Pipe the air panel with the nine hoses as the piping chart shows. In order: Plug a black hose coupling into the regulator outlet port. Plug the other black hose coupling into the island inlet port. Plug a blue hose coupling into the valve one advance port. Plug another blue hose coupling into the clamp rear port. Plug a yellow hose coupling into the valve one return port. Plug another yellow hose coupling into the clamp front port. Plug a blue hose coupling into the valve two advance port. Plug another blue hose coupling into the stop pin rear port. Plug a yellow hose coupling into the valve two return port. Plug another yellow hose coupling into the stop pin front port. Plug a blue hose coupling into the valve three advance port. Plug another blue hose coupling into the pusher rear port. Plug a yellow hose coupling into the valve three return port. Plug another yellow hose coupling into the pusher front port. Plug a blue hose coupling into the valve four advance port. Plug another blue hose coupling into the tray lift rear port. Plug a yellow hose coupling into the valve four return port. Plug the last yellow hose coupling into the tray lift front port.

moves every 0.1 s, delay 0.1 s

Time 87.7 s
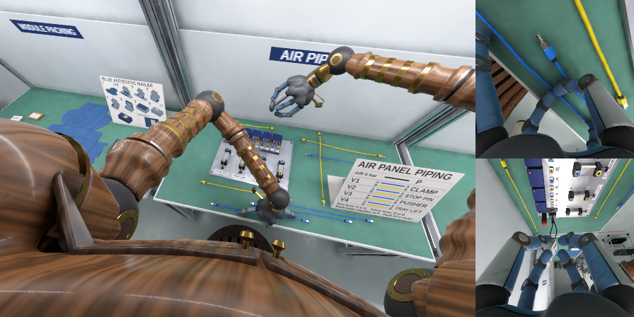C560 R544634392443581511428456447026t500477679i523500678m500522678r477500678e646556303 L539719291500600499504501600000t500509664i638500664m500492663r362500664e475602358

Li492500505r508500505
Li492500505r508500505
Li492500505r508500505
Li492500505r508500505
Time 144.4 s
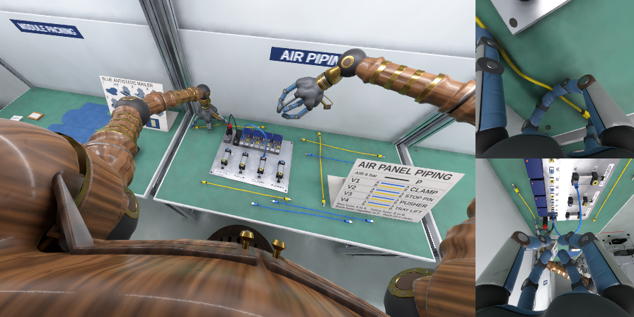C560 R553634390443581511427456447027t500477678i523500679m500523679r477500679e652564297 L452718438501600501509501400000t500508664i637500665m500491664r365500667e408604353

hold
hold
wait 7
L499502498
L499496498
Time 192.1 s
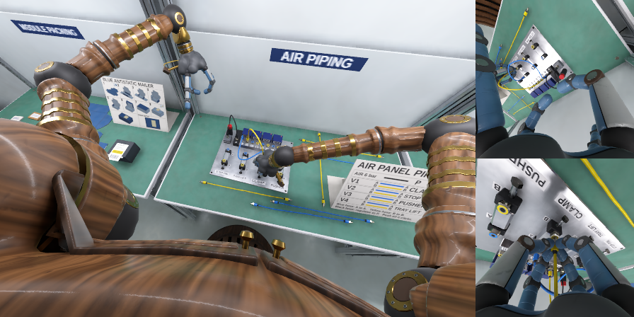C560 R535698350484593533408474529009t500485678i515501678m501514678r486499677e636583311 L457632415521595478405525519020t500520663i646500657m500480663r354500657e381572346

hold
R501507498t500522485i468499477m499468477r531501478
R501512498t500525482i463499472m499463472r536501473
R501515498t500526482i462499471m499462471r536501472
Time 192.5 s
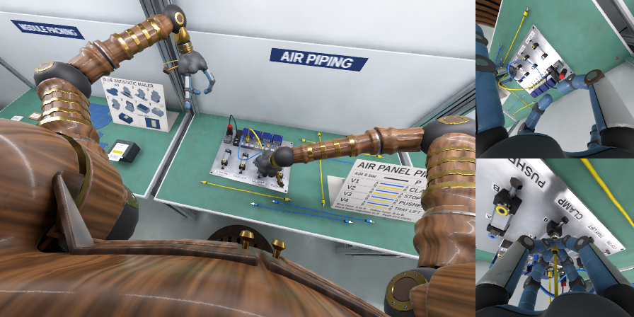C560 R535700350484593533408474529008t500486677i514501677m501514678r486500677e636584311 L457632415521595478405525519020t500520663i646500657m500480663r354500657e381572346

R501517498r537500472
R501513499i463498472
hold
R500507500e497501503 L501500500
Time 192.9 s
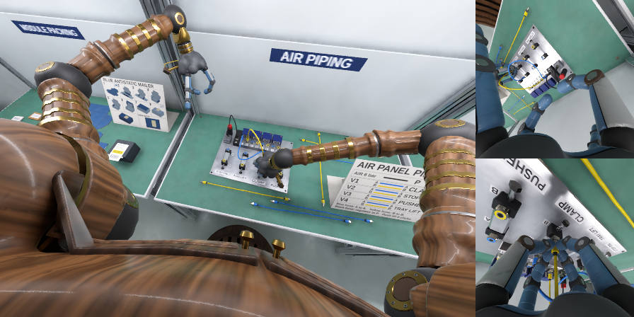C560 R535701350483593533408473528007t500488676i513503677m501514678r487499677e636586311 L457632415521595478405525519020t500520663i646500657m500480663r354500657e381572347

R500502500e497499503
R500502500e498500502
R500502499
hold
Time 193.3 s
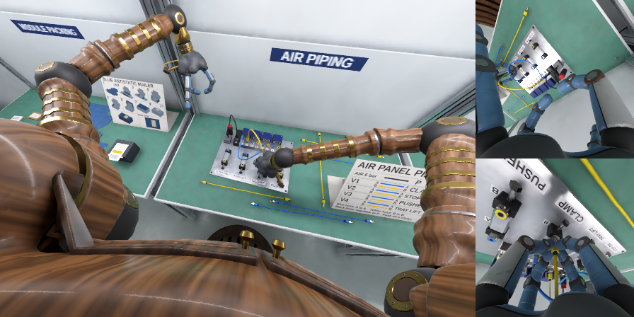C560 R535701349484593532408474529008t500487677i514503677m502514678r487499677e636584311 L458632415521595478405525519020t500520663i646500657m500480663r354500657e381572346

hold
Rt500519488i471498480m499470479r529501480 L504502492500498500500
Rt500507496i489499494m500489494r510500494 L508506485500496501500
Rt500499500i501500500m500501500r499500500 L513509478500494501500
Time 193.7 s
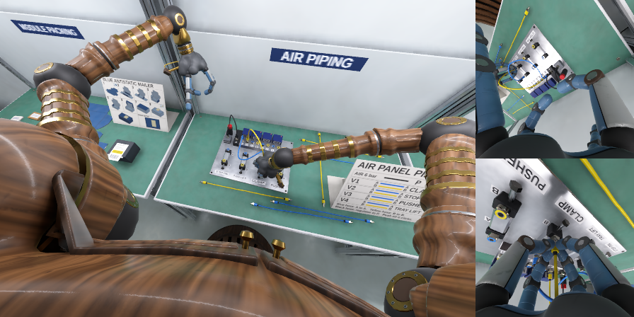C560 R535701349484593532408474529008t500487677i514502677m502515678r486499678e636584311 L459633412521595478404525516020t500520663i646500657m500480663r354500657e380573344

R500501499t500499500m500501500r499500500 L517512472500492501500e494506495
R500498500t500498500i501500500m500501500r499500500 L520516465500490502500e492507493
R500492499t500498499i502500499m500501499r499500499 L523518459500489503500
R500485498t500495500i505499500m499506500r495501500 L524520456500488503500
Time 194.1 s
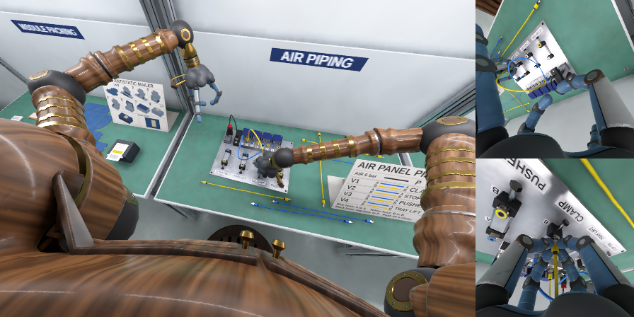C560 R535699349484593532408474529014t500484677i517503678m502517679r484499678e636583311 L468641397520596482402521502020t500520663i646500657m500480663r354500657e375577340

R502481496t500493500i506498500m499506500r493501500 L525519456500488502500
R505481489t500494501i505498501r494501501 L525519455500488502500e500514497
R508482483t500497501i503498501m499502500 L525519456500488502500e502511499
R510479481m499501500 L525520456499488502500e505513501
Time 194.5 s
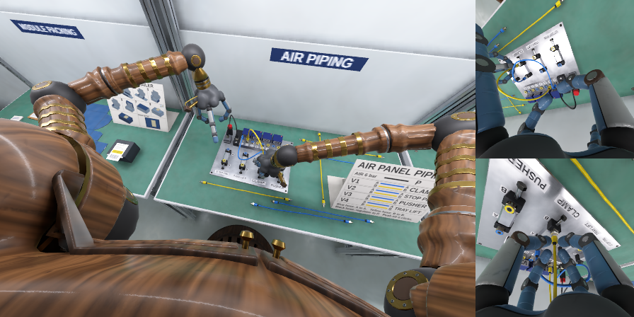C560 R537691345484593533408474529026t500477678i522501678m501522679r478500678e640578309 L479650379520597486403517483020t500520663i646500657m500480663r354500657e374582338

R510473480t500500501 L525520456499488502500e507513503
R507464485i501500501e510468494 L525520457500488502500
R504456491 L525520457500488502500
R502451495 L524520457500489502500
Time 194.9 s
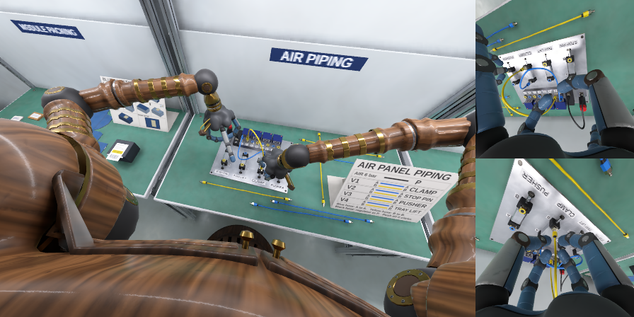C560 R540676340484593533408473529026t500477679i523500679m500523679r477500678e644565306 L490659360518598490407513465020t500520663i646500657m500480663r354500657e377588340

R500449498e503455495 L524520457500489503500
R500449500e501451494 L525520456500488503500
R502452503500498500500e501452490 L525520456500488502500
R506460513500495501500e505458484 L524520456500488502500
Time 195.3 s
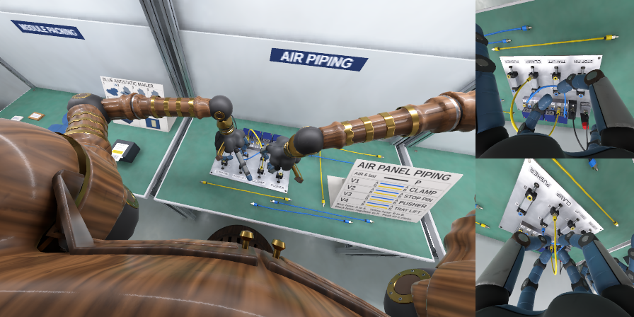C560 R540654340484593533408474528026t500477679i524500679m500523679r477500678e645545302 L501669342516599493415510448020t500520663i646500657m500480663r354500657e386597344

R510468523501491502500e507465480 L525520457500488503500
R517479535502487503500e510474478 L527520460500488503500
R521487542502485504500 L529520463500488502500
R521490543502485504500 L531518468500489502500
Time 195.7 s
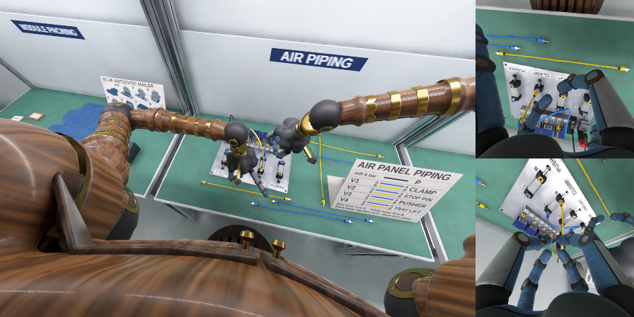C560 R546644354475592531405470511026t500477679i524500679m500523679r477500678e649532294 L513678325512599496426507433020t500520663i646500657m500480663r354500657e402610348

R520490541502485504500 L530517472500490502500
R519490539502486504500 L531516476500490502500
R518491538503486504500e509522497 L534516479500490502500e546523500
R518491539503485503500e508531501 L537516481500490502500e549521498
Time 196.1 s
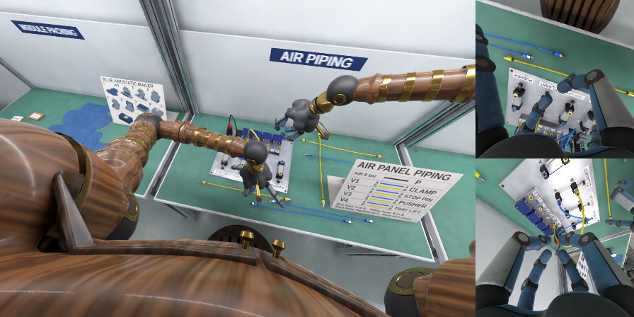C560 R554640372463589526407465489026t500477679i524500679m500523679r477500678e652536290 L527685314509600497438503422020t500520663i646500657m500480663r354500657e423622349

R519491543503484503500e506541506 L540517480501489502500e551522495
R520490546503484504500e502545511 L543519479501489502500e553523491
R521490546503484504500e495543516 L545519479500488502500e553521487
R519490543503484503500e489536521 L544519480501488502500e551519485
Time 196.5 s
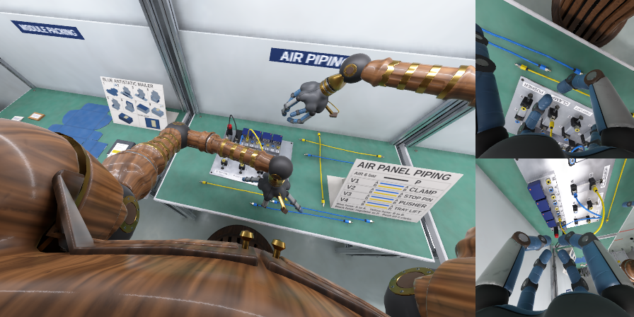C560 R562635392452586518415460465026t500477679i524500679m500523679r477500678e653553294 L546694306504600499453501412020t500520663i646500657m500480663r354500657e447632345

R513492534503487502500e486526521 L544519480501488501500e549516483
R507495522502492501500e488516516 L542518480501489501500e546513482
R503497510 L536515482501490501500e539510483
R500498501501499500500 L529512486501492500500e530507486
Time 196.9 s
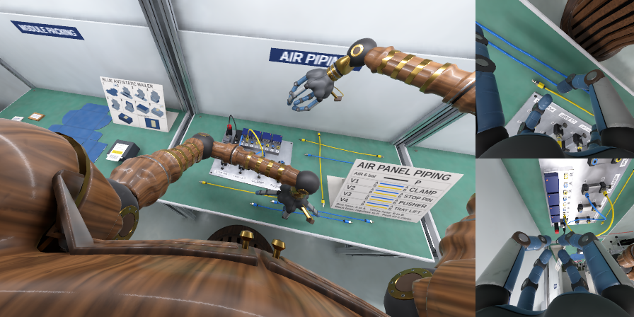C560 R567633403447584513422458453026t500477679i524500679m500523679r477500678e648561300 L564702297499600500469500405020t500520663i646500657m500480663r354500657e469638337

L521508491500494499500e520504491
R498499499 L514505494500496499500
L506502497
hold
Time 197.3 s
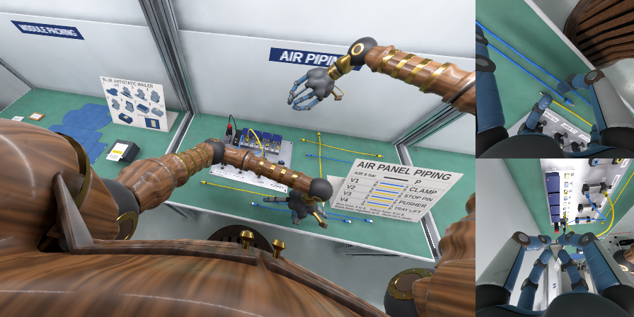C560 R567633403447584513422458453026t500477679i524500679m500523679r477500678e648561300 L571705295499600500475500403020t500520663i646500657m500480663r354500657e476639334

hold
hold
hold
hold
R498499499
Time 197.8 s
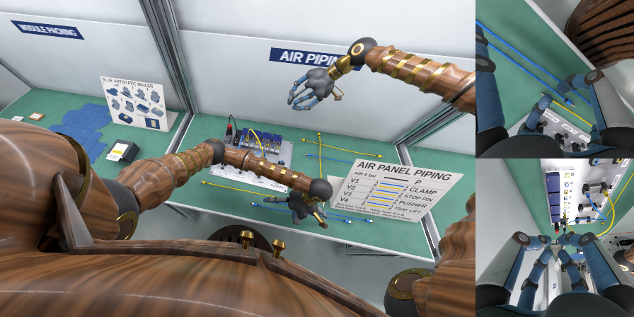C560 R567633403447584513422458453026t500477679i524500679m500523679r477500678e649561300 L571705295500600500475500403020t500520663i646500657m500480663r354500657e475639334

R497499499 L498500500
hold
hold
hold
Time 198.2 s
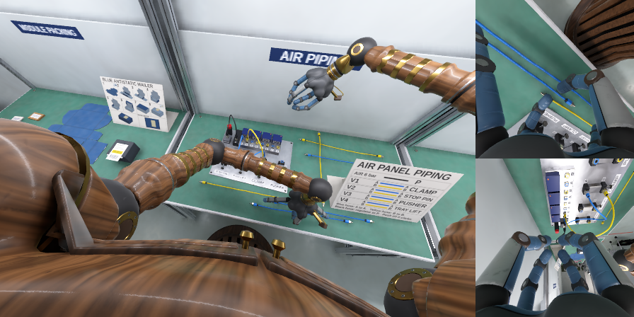C560 R566633403447584513422458453026t500477679i524500679m500523679r477500678e649561300 L571705295500600500475500403020t500520663i646500657m500480663r354500657e475639334

L499514499
L499528499
L498528499e497506494
L498520499500501499500
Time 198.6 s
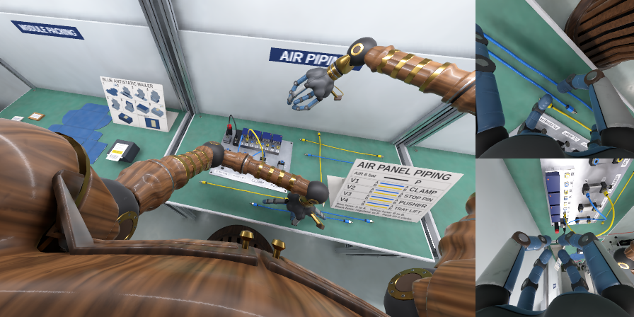C560 R566633403447584513422458453026t500477679i524500679m500523679r477500678e648561300 L571715295499600500475500403020t500520663i646500657m500480663r354500657e474641332

L499515499
L499513499
L499507500
hold
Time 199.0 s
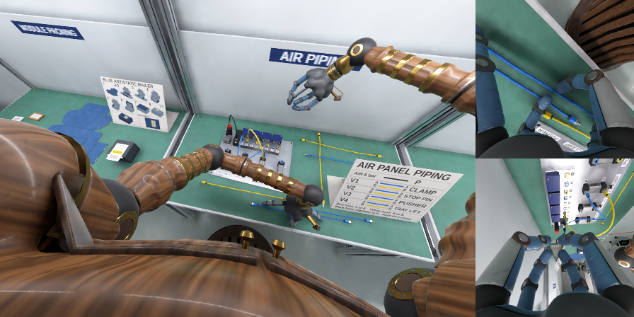C560 R566633403447584513422458453026t500477679i524500679m500523679r477500678e649561300 L571720295500600500474500403020t500520663i646500657m500480662r354500657e473643331

hold
Lt500497500m499502501
Lt500495500m499504501
Lt500495500
Lt500495500m500505500
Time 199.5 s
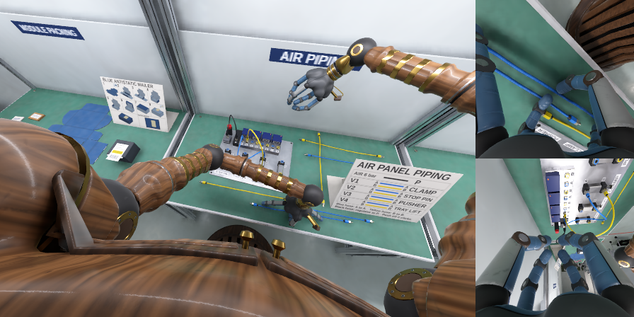C560 R566633403447584513422458453026t500477679i524500679m500523679r477500678e649561300 L571720295500600500474500403014t500516663i646500657m500482663r354500657e473643331

Lt500495500m500505500
Lt500495500m500505500
Lt500495500m500505500
Lt500495500m500505500
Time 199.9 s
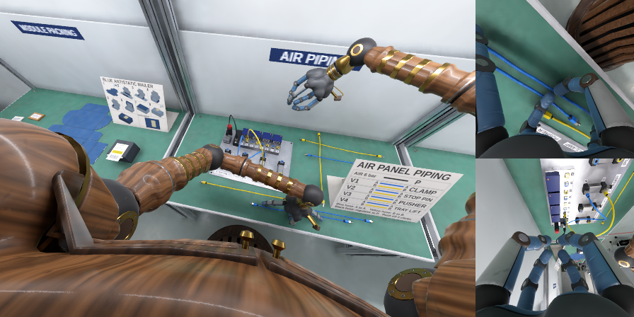C560 R566633403447584513422458453026t500477679i524500679m500523679r477500678e649561300 L571720295500600500474500403002t500510663i646500657m500488662r354500657e473643331

Lt500495500m500504500
Lt500495500m500499500
Lt500496496i499500501m500506495r501500501
Lt500489490i496500503m500517487r507500506
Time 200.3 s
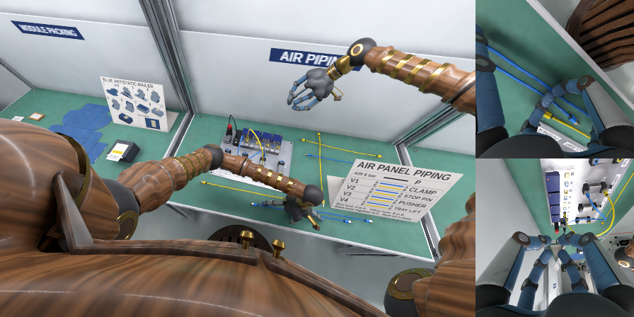C560 R566633403447584513422458453026t500477679i524500679m500523679r477500678e649561300 L571720295500600500474500403000t500506664i646500657m500488664r354500657e473643331

Lt500484484i492500507m500527477
Lt500482483i492500506m500528475r508500506
Li492500506r508500506
Li492500506r508500506
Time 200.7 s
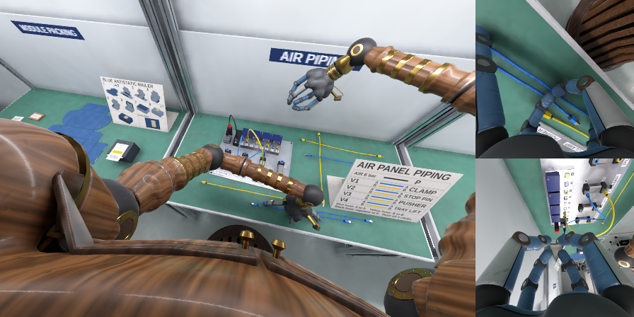C560 R566633403447584513422458453026t500477679i524500679m500523679r477500678e649561300 L571720295500600500474500403000t500507664i640500663m500489663r360500663e473643331

Li492500505r508500505
Li492500505r508500505
Li492500505r508500505
Lt500482482i492500505r508500505
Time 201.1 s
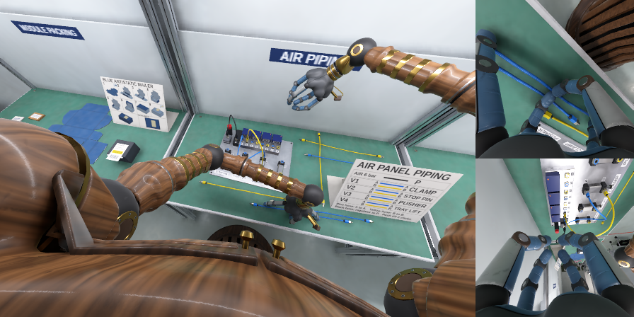C560 R566633403447584513422458453026t500477679i524500679m500523679r477500678e649561300 L571720295500600500474500403000t500507664i633500668m500490663r366500666e473643331

hold
Li492500505r508500505
Lr508500505
hold
L499501499i492500505r508500505
L499498499
L499492499i492500505r508500505
L499479499i492500505r508500505e503493507
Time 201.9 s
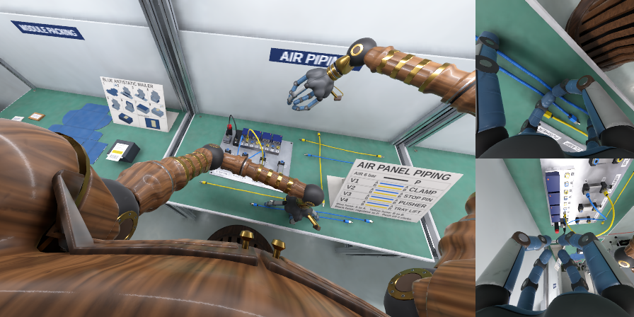C560 R566633403447584513422458453026t500477679i524500679m500523679r477500678e648561300 L571718295500600500474500403000t500507664i628500671m500490663r371500670e473643331

L499466500i491500505r508500505e505488510
L498455500r509500504e506486511
L498448499i495500503r509500504e508485511
L499446499i496500501e511483512
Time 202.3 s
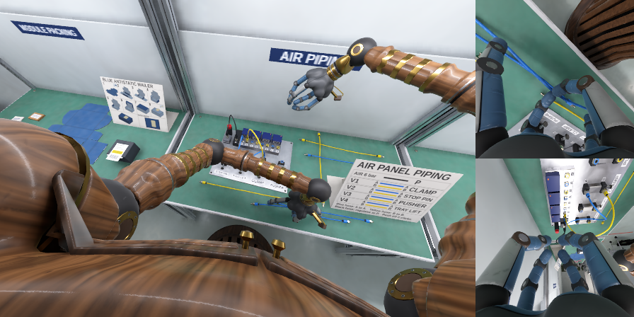C560 R566633403447584513422458453026t500477679i524500679m500523679r477500678e649561300 L571700295501600500474500403000t500507664i619500676m500490663r382500675e475637336

L500446499e515472518
L499445499500500501500e517463522
L499445499i499500500e516465519
L499451499e515463519
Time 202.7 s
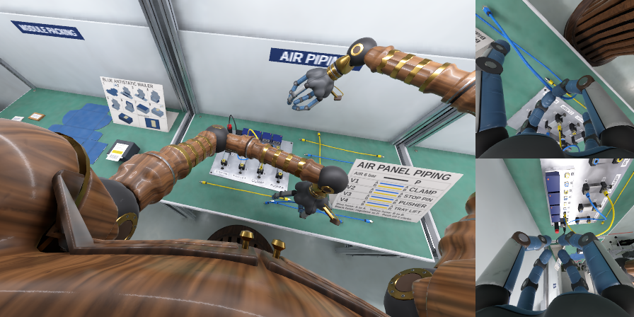C560 R566633403447584513422458453026t500477679i524500679m500523679r477500678e648561300 L571676295501600501474501403000t500507664i616500676m500490663r384500677e481624344

R498499499 L499458499e513455522
L499465499e511454520
L499471499e509458516
L499474499e507463513
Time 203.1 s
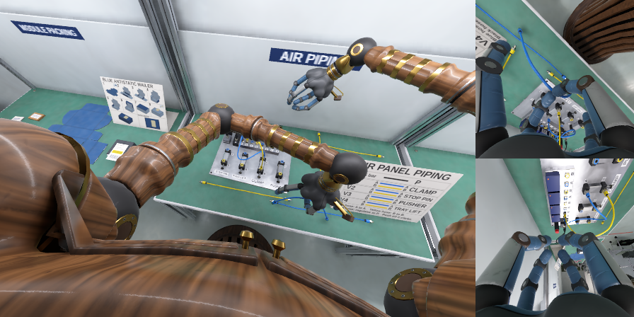C560 R566633403447584513422458453026t500477679i524500679m500523679r477500678e648561300 L571660295500600501474501403000t500507664i615500677m500490663r384500677e486605352

L499475499e505465511
L499480499e504471508
L499486499e501480506
L498493499e500490503
